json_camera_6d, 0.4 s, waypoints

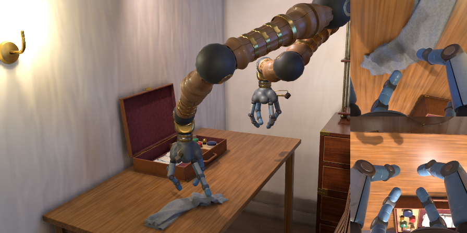R 437 33 1838, 5 97 25, -97 11 -23, 52, tips 0 -36 179, 36 0 179, 0 36 179, -36 0 179. L 48 264 1471, 5 97 25, -87 17 -47, 49, tips 0 35 179, 146 0 158, 0 -34 179, -146 0 158. Base. Camera 1484, -5 -97 -25
{"right": {"position": [0.437, 0.033, 1.838], "rotation": [0.252, 0.227, -0.941, -0.966, 0.111, -0.232], "gripper": 0.052, "thumb": [0.000, -0.036, 0.179], "index": [0.036, 0.000, 0.179], "middle": [0.000, 0.036, 0.179], "ring": [-0.036, 0.000, 0.179]}, "left": {"position": [0.048, 0.264, 1.471], "rotation": [0.492, 0.189, -0.850, -0.869, 0.167, -0.466], "gripper": 0.049, "thumb": [0.000, 0.035, 0.179], "index": [0.146, 0.000, 0.158], "middle": [0.000, -0.034, 0.179], "ring": [-0.146, 0.000, 0.158]}, "base": [0.000, 0.000, 0.000]}

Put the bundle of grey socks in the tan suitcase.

{"right": {"position": [0.437, 0.033, 1.839], "rotation": [0.251, 0.228, -0.941, -0.967, 0.110, -0.231], "gripper": 0.052, "thumb": [0.000, -0.036, 0.179], "index": [0.036, 0.000, 0.179], "middle": [0.000, 0.036, 0.179], "ring": [-0.036, 0.000, 0.179]}, "left": {"position": [0.058, 0.320, 1.484], "rotation": [0.428, 0.206, -0.880, -0.903, 0.149, -0.404], "gripper": 0.050, "thumb": [0.000, 0.036, 0.179], "index": [0.146, 0.000, 0.158], "middle": [0.000, -0.035, 0.179], "ring": [-0.146, 0.000, 0.158]}, "base": [0.000, 0.000, 0.000]}
